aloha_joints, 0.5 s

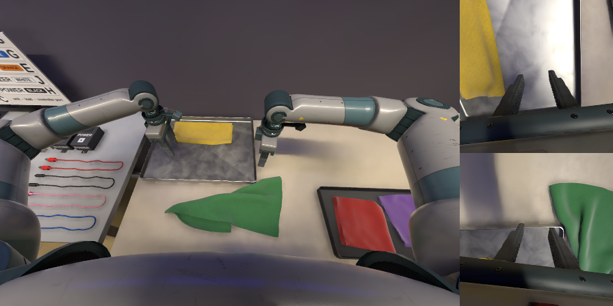R joints 75 34 -89 121 -105 90 7, 490 -117 104, 1 0 -100, -98 19 -1, 50. L joints 66 51 -75 116 75 -91 -27, 531 257 99, 1 -3 -100, -100 0 -1, 50. Torso joints 748. Base. Camera 127 3 661, 56 2 -83, 3 -100 0
[1.151, 0.885, -1.307, 2.028, 1.308, -1.589, -0.476, 0.39, 1.316, 0.593, -1.546, 2.110, -1.827, 1.578, 0.131, 0.39, 0.748, 0.000, 0.000, 0.000]

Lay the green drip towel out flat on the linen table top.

[1.143, 0.839, -1.330, 2.108, 1.281, -1.640, -0.353, 0.39, 1.286, 0.633, -1.553, 2.223, -1.849, 1.591, 0.245, 0.39, 0.748, 0.000, 0.000, 0.000]
